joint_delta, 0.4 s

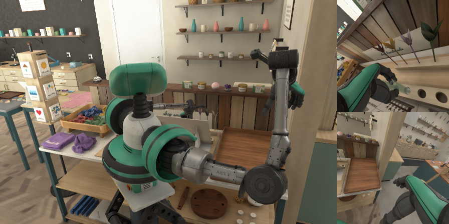R joints 87 69 -22 103 -86 114 -143, 362 -343 604, -1 26 -97, 100 0 -1, 96, tips 15 -12 123, 21 106 124, 4 106 125, -13 107 122, -28 104 102. L joints 67 47 -72 58 38 -78 89, 594 485 141, 1 0 -100, -31 -95 -1, 17, tips 15 -31 124, 23 -64 125, 7 -62 125, -10 -41 58, -21 -41 53. Torso joints 355. Base. Camera -322 -779 924, 47 79 -40, 85 -53 -5

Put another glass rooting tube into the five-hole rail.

Rt500500500i500500500m500500500r500500500 L543533535550518428468485t502482494i499510497m500507498r499499498l500499498 B500500500
